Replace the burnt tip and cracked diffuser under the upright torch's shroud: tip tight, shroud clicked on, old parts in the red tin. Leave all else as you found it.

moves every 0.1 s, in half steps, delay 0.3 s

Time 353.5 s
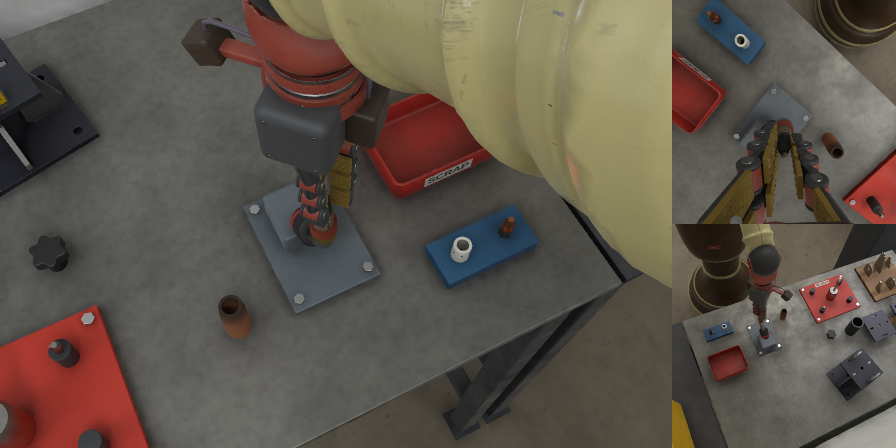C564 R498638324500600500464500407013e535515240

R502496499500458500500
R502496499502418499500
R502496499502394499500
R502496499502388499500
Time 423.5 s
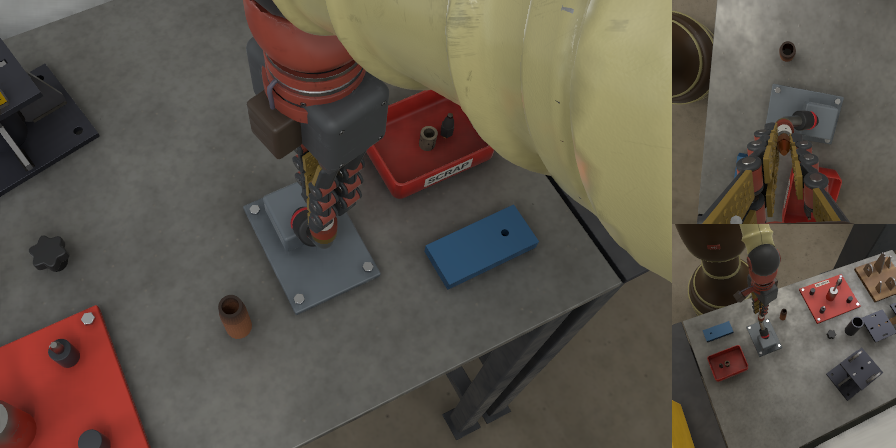C564 R498637324500600500445500583012e535515240

R502496499501612502500
R502496499499612503500
R502496499498612501500
R502496499500614500500
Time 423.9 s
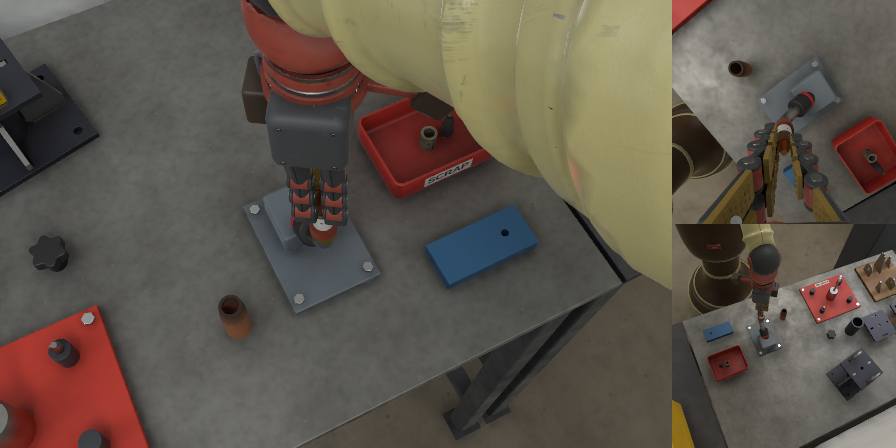C564 R498637324501600500521499598012e535515240

R502496499500614500500
R502498499501612502500
R502498499501612502500
R502498499500612500500
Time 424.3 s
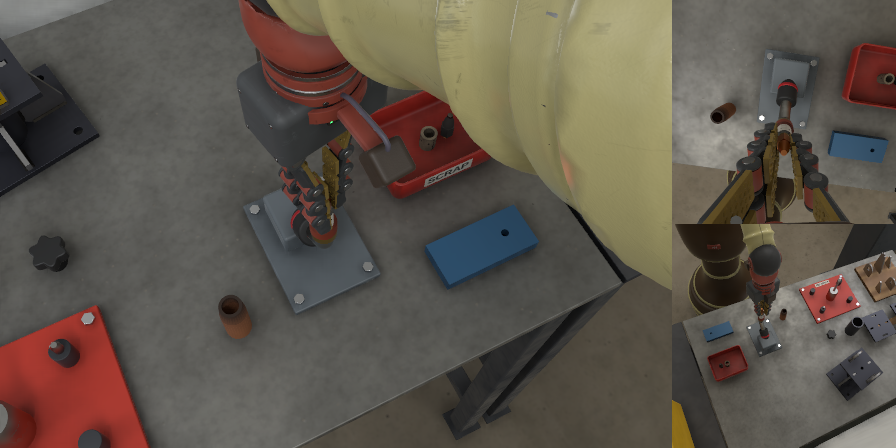C564 R498637324501600500585499553012e535515240

R502498499500612500500
R503498501500612500500
R503498501501612502500
R503498501500612500500
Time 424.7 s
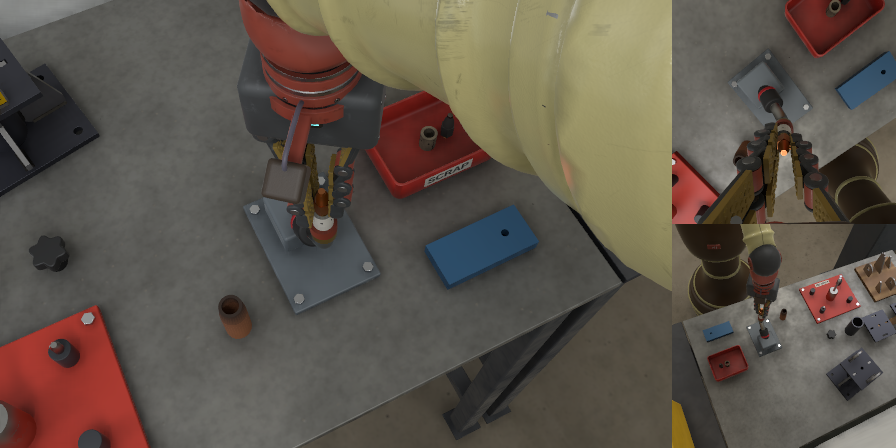C564 R498637323501600500597499475012e535516240

R502498499500614500500
R502498499500614500500
R503498498500612500500
R503498498500612500500
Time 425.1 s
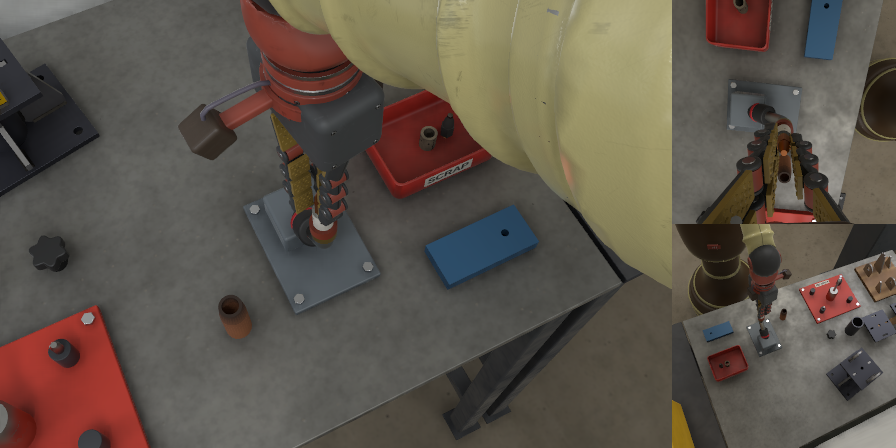C564 R498637324501600499549499413012e535516240

R503498498500612500500
R503498498500612500500
R503498498500588500500
R503498498500546500500
